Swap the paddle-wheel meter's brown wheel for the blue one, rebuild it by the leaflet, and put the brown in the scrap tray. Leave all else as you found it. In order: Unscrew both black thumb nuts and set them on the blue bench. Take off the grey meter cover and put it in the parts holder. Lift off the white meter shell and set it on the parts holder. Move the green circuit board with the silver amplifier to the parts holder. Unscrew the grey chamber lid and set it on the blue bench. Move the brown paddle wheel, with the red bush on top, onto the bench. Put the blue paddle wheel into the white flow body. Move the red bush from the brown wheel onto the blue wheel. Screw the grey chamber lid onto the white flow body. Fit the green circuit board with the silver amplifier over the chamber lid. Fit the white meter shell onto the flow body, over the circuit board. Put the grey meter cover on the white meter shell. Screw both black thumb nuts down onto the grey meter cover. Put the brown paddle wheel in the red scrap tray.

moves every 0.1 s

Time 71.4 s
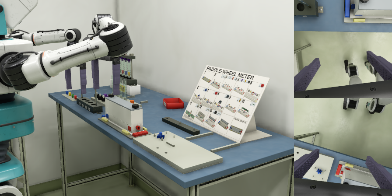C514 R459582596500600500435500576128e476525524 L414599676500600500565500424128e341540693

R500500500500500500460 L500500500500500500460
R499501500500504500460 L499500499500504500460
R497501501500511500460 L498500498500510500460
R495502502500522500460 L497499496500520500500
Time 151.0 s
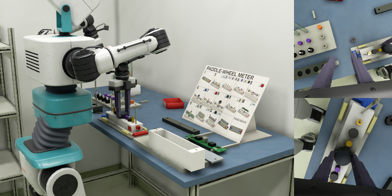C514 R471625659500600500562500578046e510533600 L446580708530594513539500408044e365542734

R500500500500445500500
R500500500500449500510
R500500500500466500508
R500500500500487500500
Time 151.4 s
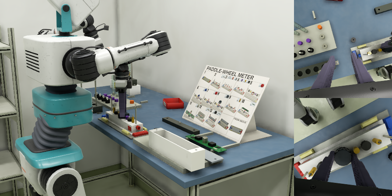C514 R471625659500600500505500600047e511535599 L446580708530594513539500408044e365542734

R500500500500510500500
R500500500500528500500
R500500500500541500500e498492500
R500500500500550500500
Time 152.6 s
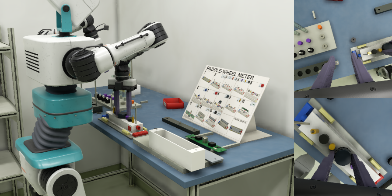C514 R471625659500600500591500460047e508527601 L446580708530594513539500408044e365542734

R500500500500491500500
R500500500500472500500
R500500500500458500492
R500500500500450500500
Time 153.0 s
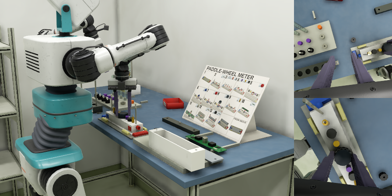C514 R471625659500600500600500506047e509529600 L447580708530594513539500408044e365542734

R500500500500446500500e503506499
R500500500500446500500
R500500500500446500500
R500500500500445500500
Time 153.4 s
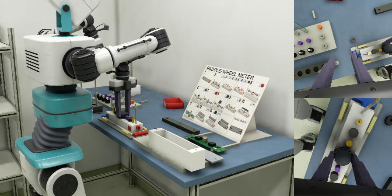C514 R471625659500600500562500578047e511532600 L446580708530594513539500408044e365542734

R500500500500445500500
R500500500500449500510
R500500500500466500507
hold
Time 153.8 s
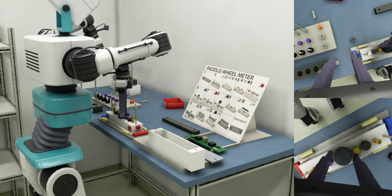C514 R471625659500600500505500600057e512536599 L446580708530594513539500408044e365542734

R500500500500510500500
R500500500500528500500e497493502
R500500500500541500500
R500499500500550500500
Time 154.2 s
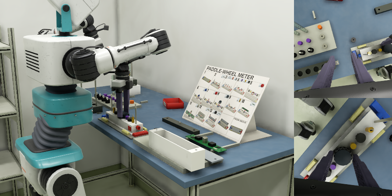C514 R471625659500600500551500586054e511533599 L446580708530594513539500408044e365541734

R499500500500554500500
R500500500500555500500
R500500500500554500500e495489502
R500500500500554500500
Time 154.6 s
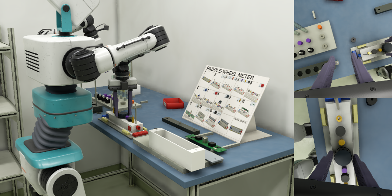C514 R471625659500600500598500520054e509530600 L446580708530594513539500408044e365542734

R500500500500554500500
R500500500500551500487
R500500500500534500500
R500500500500513500500
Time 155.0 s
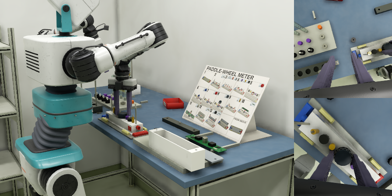C514 R471625659500600500591500460047e508527601 L446580708530594513539500408044e365542734

R500500500500491500500
R500500500500472500500
R500500500500458500500
R500500500500449500493
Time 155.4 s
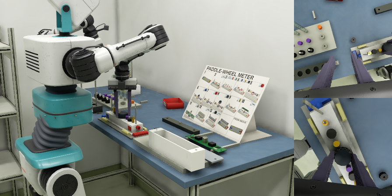C514 R471625659500600500600500506046e509529600 L447580708530594513539500408044e365542734

R500500500500446500504
R500500500500446500500e503505498
R500500500500446500500
R500500500500446500500
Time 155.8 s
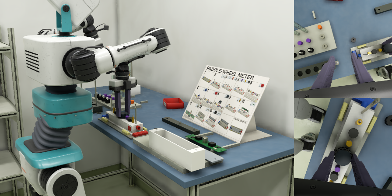C514 R471625659500600500562500578046e510532600 L446580708530594513539500408044e365542734

R500500500500446500500
R500500500500449500510
R500500500500466500508
R500500500500484500500
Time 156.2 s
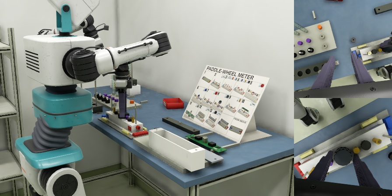C514 R471625659500600500505500600056e511535599 L446580708530594513539500408044e365542734

hold
R500500500500499500500
hold
hold
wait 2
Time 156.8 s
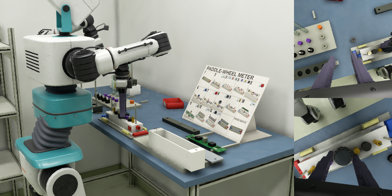C514 R471625659500600500503500600054e511536599 L446580708530594513539500408044e365542734

R500500500500515500500
R500500500500531500500e498493501
R500500500500542500500
R500500500500550500500
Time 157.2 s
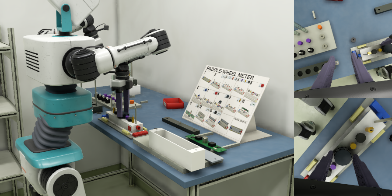C514 R471625659500600500551500586054e511533600 L446580708530594513539500408044e365541734

R500500500500553500500
R500500500500554500500
R500500500500555500500e496490501
R500500500500555500500
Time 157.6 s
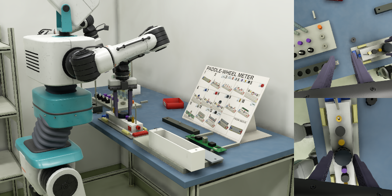C514 R471625659500600500598500519054e510530600 L446580708530594513539500408044e365542734

R500500500500554500500
R500499500500550500487
R500500499500534500500
R500500500
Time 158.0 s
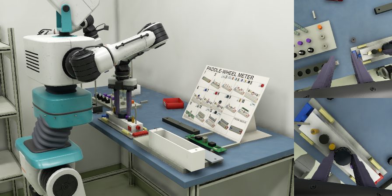C514 R471625659500600500591500459047e508527601 L446580708530594513539500408044e365542734

R500500500500491500500
R500500500500472500500
R500500500500458500493
R500500500500450500504
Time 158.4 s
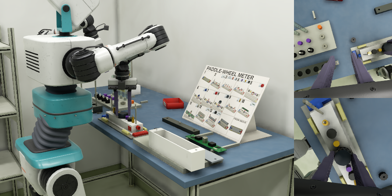C514 R471625659500600500600500506047e509529600 L446580708530594513539500408044e365542734

R500500500500446500500e503504498
R500500500500445500500
R500500500500446500500
R500500500500446500500
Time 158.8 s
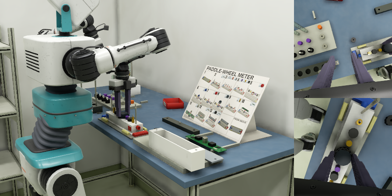C514 R471625659500600500562500578047e510532600 L446580708530594513539500408044e365542734

R500500500500446500500
R500500500500449500510
R500500500500466500508
R500500500500487500500
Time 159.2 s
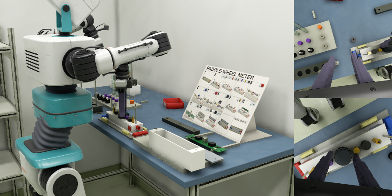C514 R471625659500600500506500600056e511535599 L446580708530594513539500408044e365542734

R500500500500509500500
R500500500500528500500e498494501
R500500500500542500500
R500500500500550500500
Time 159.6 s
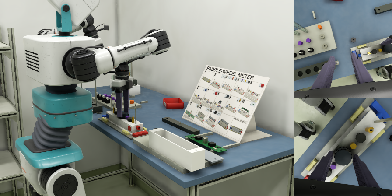C514 R471625659500600500551500586055e511534600 L446580708530594513539500408044e365541734

R500501500500553500500
R500500500500555500500
R500500500500555500500e496490501
R500500500501554500500
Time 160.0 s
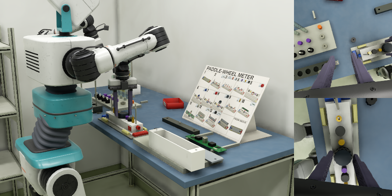C514 R471625659500600500598500520055e510531600 L446580708530594513539500408044e365542734

R500500500500554500500
R500499500500551500487
R500500500500534500500
R499500500500513500500
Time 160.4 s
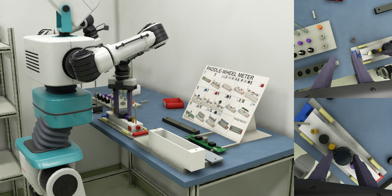C514 R471625659500600500591500459055e508528600 L446580708530594513539500408044e365542734

R500500500500491500500
R500500500500472500500
R500500500500458500500
R500500500500450500500e503505499
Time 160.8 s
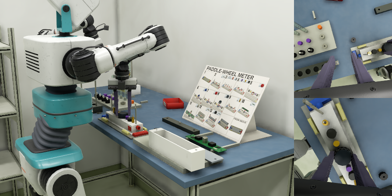C514 R471625659500600500600500506047e509530600 L447580708530594513539500408044e365542734

R500500500500446500493
R500500500500445500500
R500500500500446500500
R500500500500446500500
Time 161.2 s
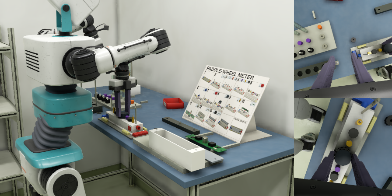C514 R471625659500600500562500578047e511533600 L446580708530594513539500408044e365541734

R500500500500446500500
R500500500500449500500
R500498500500466500500
R500497500500484500500
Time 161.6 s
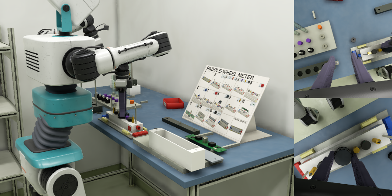C514 R471624659500600500505500600047e512536599 L446580708530594513539500408044e365541734

hold
hold
hold
R500494500e498493500
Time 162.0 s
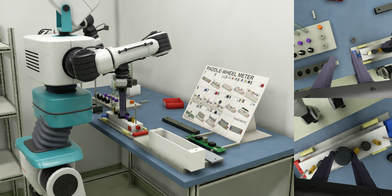C514 R471624659500600500503500600047e512536599 L446580708530594513539500408044e365541734

R501488500500499500500
R508487500500495500500
R517490500500490500500
R529496500500483500500
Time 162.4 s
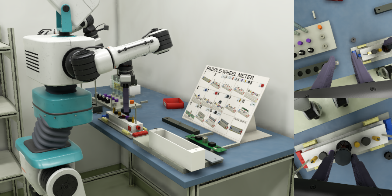C514 R477619659500600500491499600047e513533596 L446580708530594513539500408044e365542734

R539502501500477500500
R545506500499474500500
R545509499499474499500
R535518496500481499500
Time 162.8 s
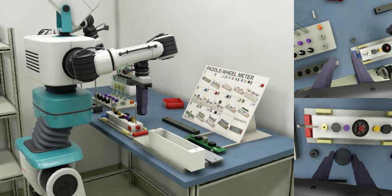C514 R496622659500600500455500589047e517537589 L447580708530594513539500408044e365542734

R524526492501488499500
R513527492
R506524493
R502519496
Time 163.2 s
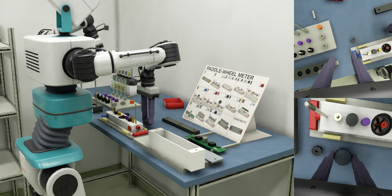C514 R501633655500600500449500586047e520544586 L446580708530594513539500408044e365542734

R501514499500500500513
R500508500
hold
hold
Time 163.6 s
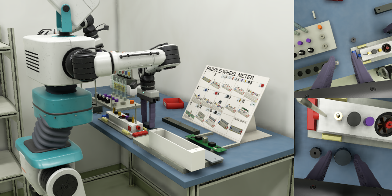C514 R501636655500600500449500586060e520546586 L446580708530594513539500408044e365542734

R500500500
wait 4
R500493500
R499484501
R496472502e498482501
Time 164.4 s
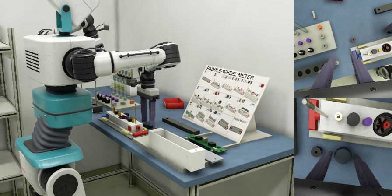C514 R501633655500600500449500586060e520544585 L447580708530594513539500408044e365542734

R490464504499500500466
R478463509
R465469512
R456481508
